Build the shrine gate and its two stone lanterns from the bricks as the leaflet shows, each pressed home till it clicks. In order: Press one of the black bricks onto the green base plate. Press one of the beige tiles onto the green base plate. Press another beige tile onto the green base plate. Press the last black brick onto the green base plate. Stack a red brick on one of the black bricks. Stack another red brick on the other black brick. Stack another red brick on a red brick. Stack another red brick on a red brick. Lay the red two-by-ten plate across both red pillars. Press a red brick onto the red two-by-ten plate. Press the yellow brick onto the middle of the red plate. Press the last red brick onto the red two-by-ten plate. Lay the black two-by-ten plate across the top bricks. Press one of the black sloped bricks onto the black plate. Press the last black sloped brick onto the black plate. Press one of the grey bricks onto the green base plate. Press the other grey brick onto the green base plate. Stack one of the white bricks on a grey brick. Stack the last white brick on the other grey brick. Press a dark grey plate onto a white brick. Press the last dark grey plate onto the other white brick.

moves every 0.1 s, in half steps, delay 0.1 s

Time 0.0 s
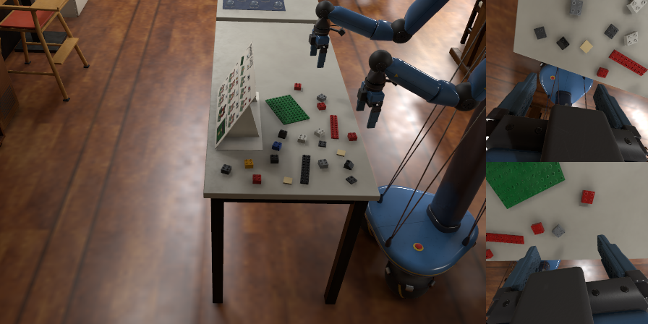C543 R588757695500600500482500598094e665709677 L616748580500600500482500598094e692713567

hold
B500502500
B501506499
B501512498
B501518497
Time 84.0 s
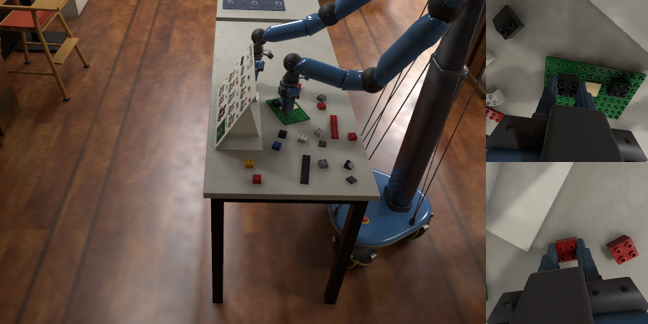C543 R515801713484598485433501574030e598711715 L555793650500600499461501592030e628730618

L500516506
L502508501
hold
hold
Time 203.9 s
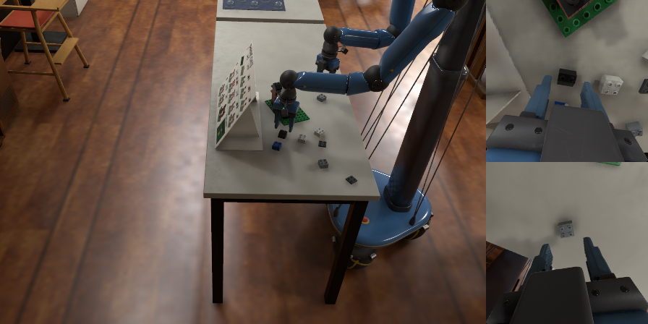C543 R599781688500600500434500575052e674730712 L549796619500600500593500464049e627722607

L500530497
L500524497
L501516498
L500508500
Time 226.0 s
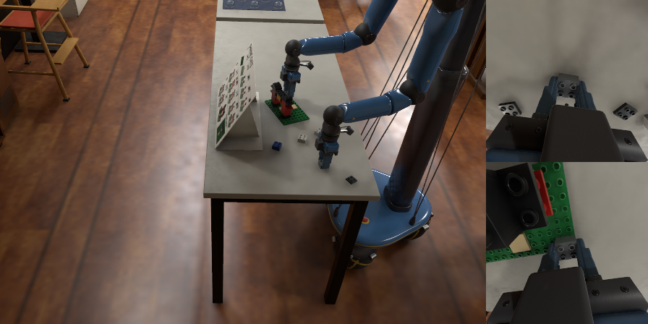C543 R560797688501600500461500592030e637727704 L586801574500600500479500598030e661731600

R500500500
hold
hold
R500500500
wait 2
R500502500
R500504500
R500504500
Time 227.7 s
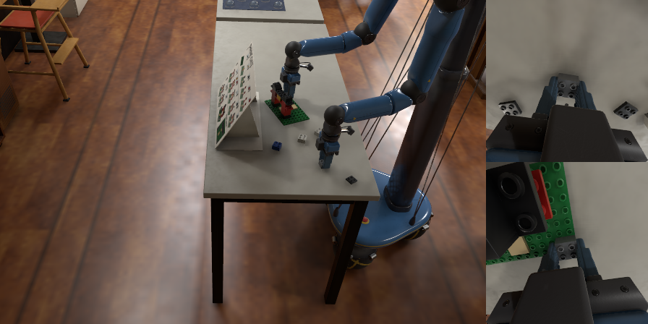C543 R560799688500600500461500592030e636726703 L587800574500600500479500598030e661731600

R500512500
R500504500
R500500500
R500500500500500500516
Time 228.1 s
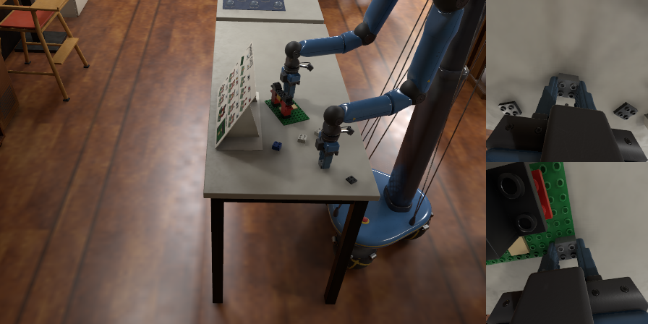C543 R560799688500600500461500592030e637726704 L586801574500600500479500598030e661731600

hold
hold
hold
R500498500
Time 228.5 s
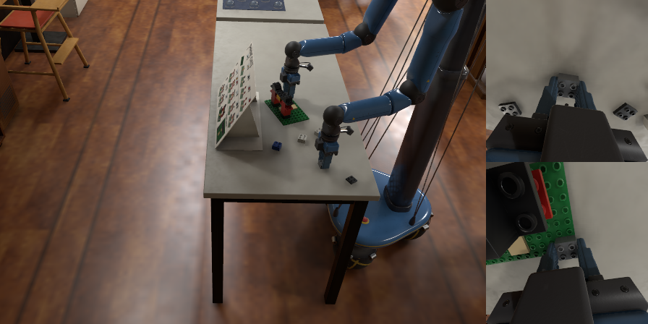C543 R560799688500600500461500592040e637726704 L586801574500600500479500598030e661731600

hold
hold
hold
R502482501
R506464505
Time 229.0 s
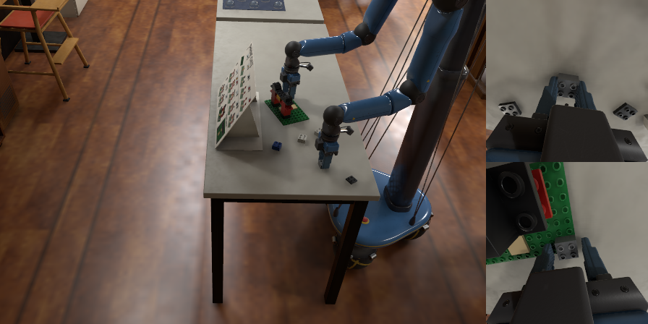C543 R560799688500600500461500592046e637726704 L586801574500600500479500598030e661731600

R511450518500504500500
R519442533500506500500
R531446556500510500500
R542460574500512500500
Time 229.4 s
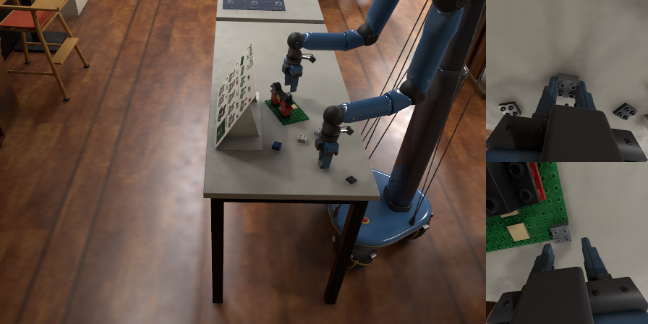C543 R563787694500600500464500593046e644728706 L586801574500600500479500598030e661731600

R547476583501512498500
R547486589501510498500
R549492590500508500500
R550496589501506498500
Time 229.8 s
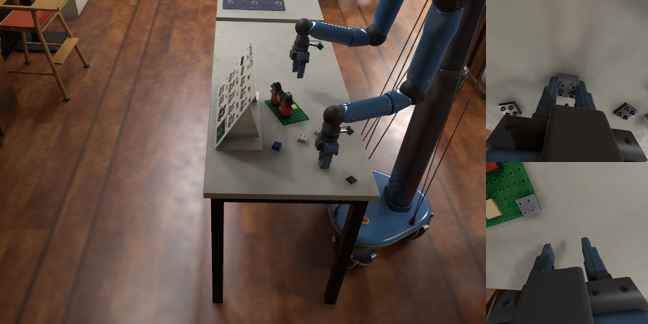C543 R572782710500600500471500596046e652730709 L586801574500600500479500598030e661731600

R547498583501504498500
R540500572
R534502556
R524502540
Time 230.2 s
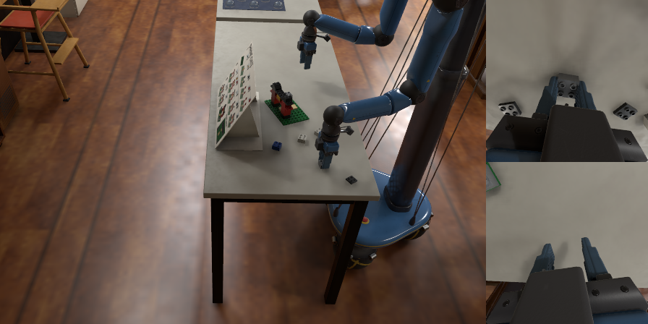C543 R583781729500600499474501597046e660731710 L586801574500600500479500598030e661731600

R511500521
R503500505
hold
hold
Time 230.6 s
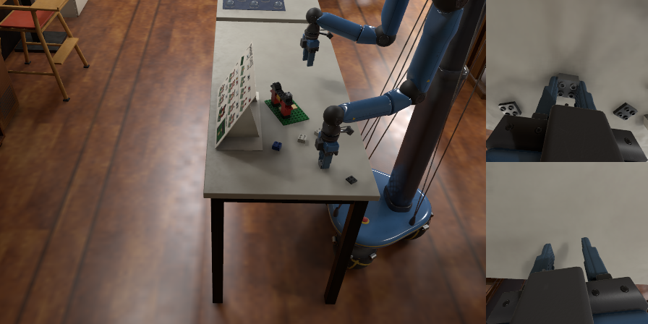C543 R585781733500600500474500597046e661731710 L586801574500600500479500598030e661731600

L499482502
L499462504
L497448521500498500500
L493444542500494500500
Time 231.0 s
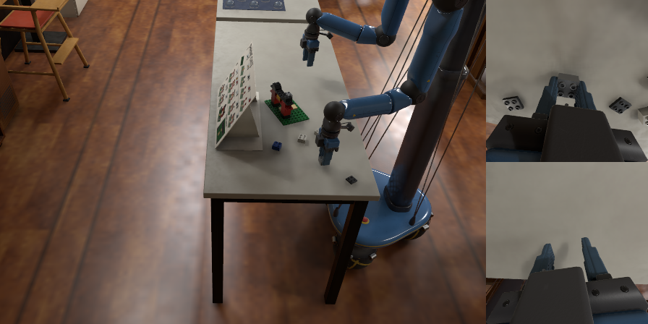C543 R585781733500600500474500597046e661731710 L585793577500600500478500598030e662731600

L490452566500492500500
L487466587501490498500
L487482597501490498500
L488490599502490501500
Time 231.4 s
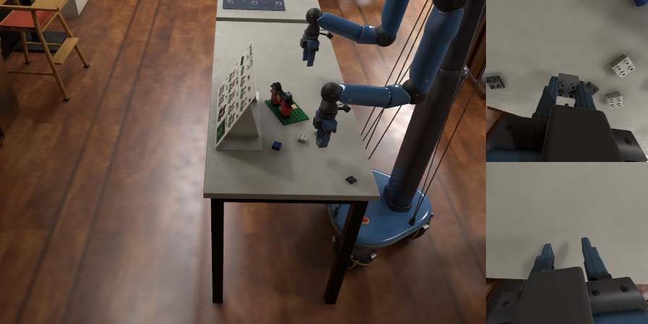C543 R585781733500600500474500597046e661731710 L583786592500600499472501596030e663731601

L490498600502490501500
L488502601503492500500
L487508603503494500500
L487512603501494498500
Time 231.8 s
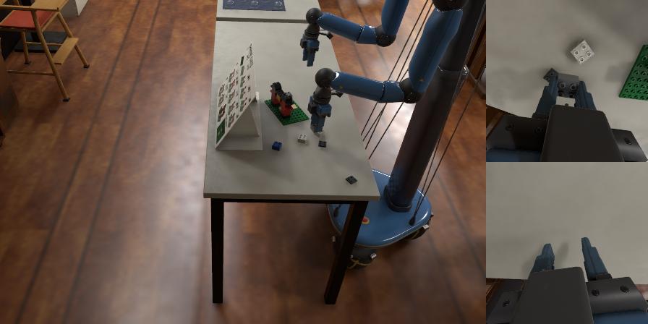C543 R585781733500600500474500597046e661731710 L581785614500600499466500594030e660731602

L489512597500494500500
L489512591502494501500
L491514580503494500500
L492516570
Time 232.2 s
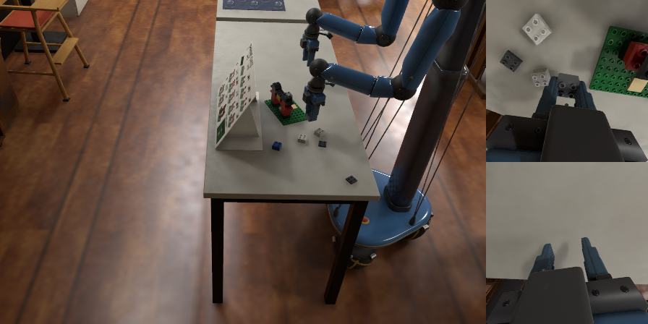C543 R585781733500600500474500597046e661731710 L578788635500600499462501592030e653730606

L491520559502498501500
L493522547
L495522536
L498522527
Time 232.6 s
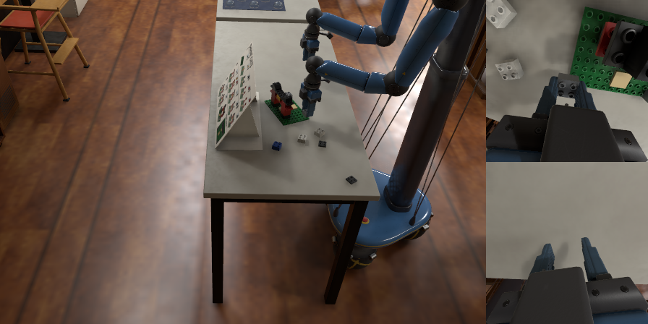C543 R585781733500600500474500597046e661731710 L577793647500600500460500592030e648729610

L500520516
L499516507
hold
L499502502
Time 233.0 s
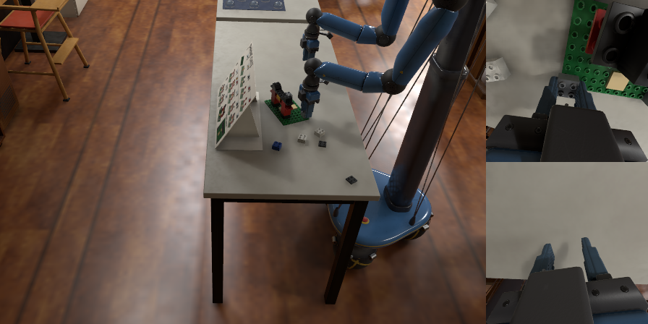C543 R585781733500600500474500597046e661731710 L576797650500600500460500592030e646728612

L500500500
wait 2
L500500503
L499500507
hold
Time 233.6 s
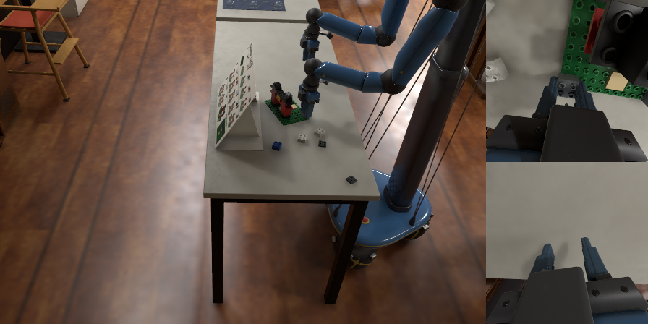C543 R585781733500600500474500597046e661731710 L576797651500600500460500592030e645728612

L500502500
hold
L500502500
hold
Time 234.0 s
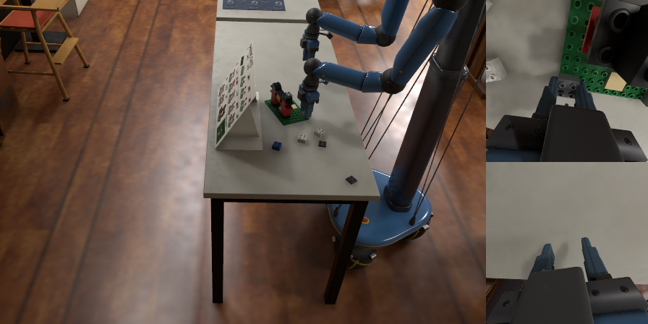C543 R585781733500600500474500597046e661731710 L576798651500600500460500592030e645728613

hold
L500500500
hold
hold
L500500500
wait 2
L500502500
L499504502
